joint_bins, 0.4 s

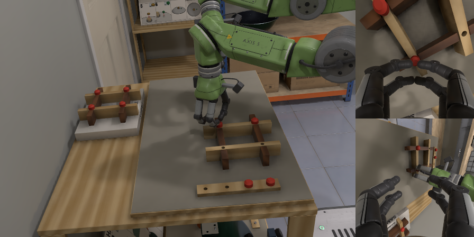R joints 23 -6 75 37 118 -161 -23, 500 -200 183, 0 71 -71, 0 71 71, 57, tips 18 -37 146, 18 37 146, -18 37 147, -18 -37 147. L joints -30 15 46 39 43 -124 -49, 529 -57 59, 0 0 -100, 52 85 0, 7, tips 18 12 130, 18 -12 130, -18 -7 131, -18 7 131. Torso joints 681. Base. Camera 575 781 606, 5 -85 -53, -99 1 -11

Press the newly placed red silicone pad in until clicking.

128 129 127 128 128 128 128 117 128 128 128 128 128 128 128 128 128 128 128 128 128 129 126 127 127 130 126 0 128 127 127 128 130 126 128 130 126 128 127 126 128 128 128 128
